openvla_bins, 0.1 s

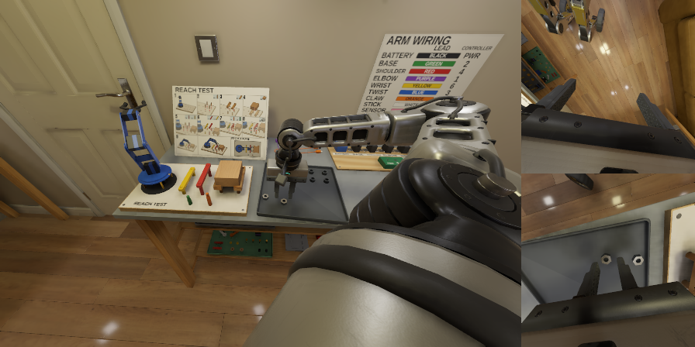R 73 65 554, 0 77 64, -100 -5 6, 32. L -364 212 -82, 0 77 64, -67 48 -57, 110. Base. Head -48 40. Camera 454, 0 -77 -64

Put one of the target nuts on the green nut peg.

128 129 129 128 128 128 74 128 128 128 128 128 128 255 128 128 128 128 128
